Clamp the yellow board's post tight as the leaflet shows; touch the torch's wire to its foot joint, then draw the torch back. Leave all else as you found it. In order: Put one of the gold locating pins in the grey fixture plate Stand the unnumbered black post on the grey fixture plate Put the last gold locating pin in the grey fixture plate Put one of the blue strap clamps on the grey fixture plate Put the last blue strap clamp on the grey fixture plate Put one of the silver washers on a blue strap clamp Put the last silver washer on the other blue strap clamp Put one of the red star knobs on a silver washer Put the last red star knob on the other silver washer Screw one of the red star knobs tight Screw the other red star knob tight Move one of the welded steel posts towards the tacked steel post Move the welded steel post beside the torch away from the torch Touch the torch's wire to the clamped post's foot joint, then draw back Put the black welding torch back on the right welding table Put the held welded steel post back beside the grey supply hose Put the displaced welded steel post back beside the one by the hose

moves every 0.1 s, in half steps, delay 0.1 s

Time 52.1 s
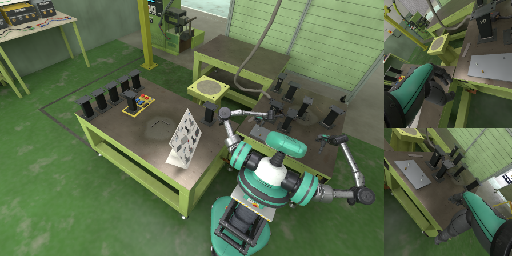C546 R740769477500600500526500597096t515488623i521606624m504606625r487607622l472604602e756761382 L652782542500600501518501402022t515472624i524434626m506435626r490460566l479461560e572741519

L469450501500456500500
L479468500500470500500
L489486498
hold
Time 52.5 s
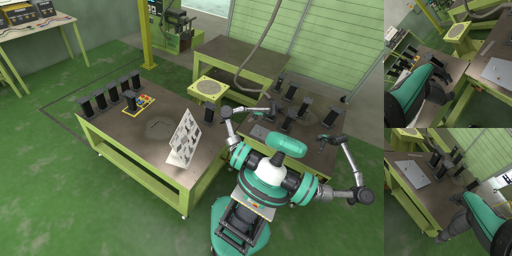C546 R740769477500600500526500597096t515488623i521606624m504606625r487607622l472604602e756761382 L646772542501600501548500412022t515472624i524434626m506435626r490460566l479461560e573736517

hold
hold
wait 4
B499500500
B494500500
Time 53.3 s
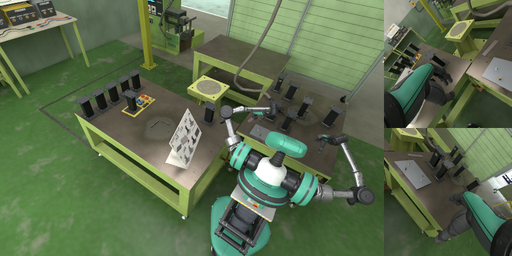C546 R740769477500600500526500597096t515488623i521606624m504606625r487607622l472604602e756761382 L645772542501600500550500413022t515472624i524434626m506435626r490460566l479461560e574735517

B486500500
L498498496 B477500500
B469500500
B461500500
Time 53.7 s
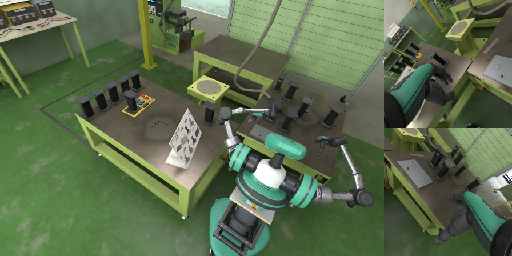C546 R737770472500600499526501597096t515488623i521606624m504606625r487607622l472604602e753761378 L642772537500600500550500413022t515472624i524434626m506435626r490460566l479461560e571736513

B453500500
B446500500
B441500500
B436500500
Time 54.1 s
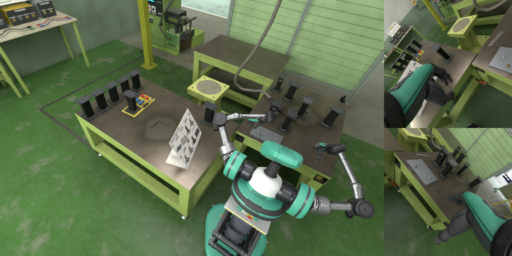C546 R724769453500600500526500597096t515488623i521606624m504606625r487607622l472604602e740761358 L629772519500600500550500413022t515472624i524434626m506435626r490460566l479461560e557736494

B431501500
B427501500
B425500500
B423500500
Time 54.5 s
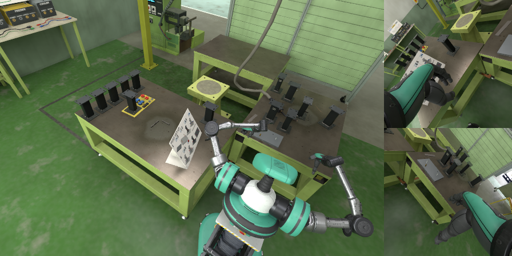C546 R709769433500600500526500597096t515488623i521606624m504606625r487607622l472604602e727761341 L615772499501600500550500413022t515472624i524434626m506435626r490460566l479461560e545736477

B422500499
B422500499
B424500500
B426501500
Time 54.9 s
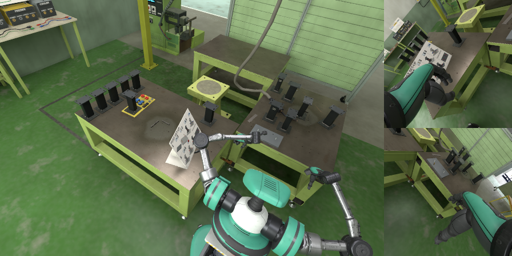C546 R691769407500600500526500597096t515488623i521606624m504606625r487607622l472604602e710761315 L597772473501600500549500413022t515472624i524434626m506435626r490460566l479461560e527736451

B429500500
B433500500
B438500500
B444501500
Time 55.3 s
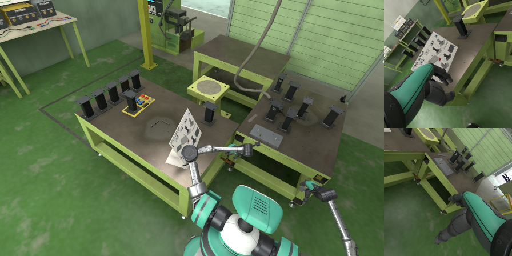C546 R675769384500600500526500597096t515488623i521606624m504606625r487607622l472604602e693761292 L581772450501600501549500413022t515472624i524434626m506435626r490460566l479461560e511736428

B450500500
B458500500
B465500500
B473500500
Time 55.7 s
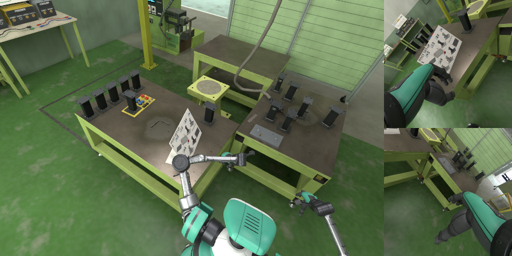C546 R664769369500600500526500597096t515488623i521606624m504606625r487607622l472604602e681761275 L569772434501600501549500413022t515472624i524434626m506435626r490460566l479461560e499736411

B481500500
B491500500
hold
hold
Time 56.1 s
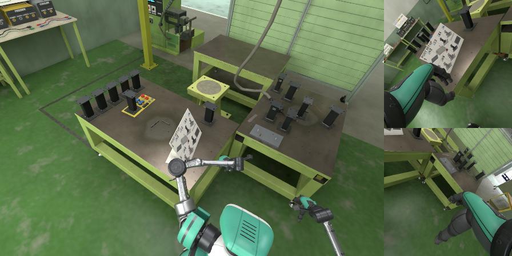C546 R660769363500600500526500597096t515488623i521606624m504606625r487607622l472604602e676761268 L565772429501600501549500413022t515472624i524434626m506435626r490460566l479461560e494736404

hold
Lt500505501i500494501m500497500r500501501
Lt499517502i499481502m500486502r500501515l501502506
Lt500530501i498468500m499477502r498488541l500498528
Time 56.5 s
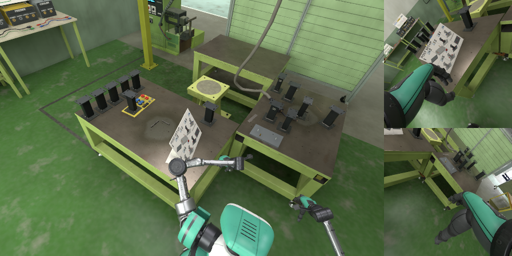C546 R660769363500600500526500597096t515488623i521606624m504606625r487607622l472604602e676761268 L566772429501600501549500413034t515478625i524427627m507430626r490461570l479462561e494735404

Lt500532499i497468498m498465500r496453553l496473546
Lt501525497r497440538l491439537
Lt500513497i499491497m498483497r499447514l493442516
Lr501476500l496461495
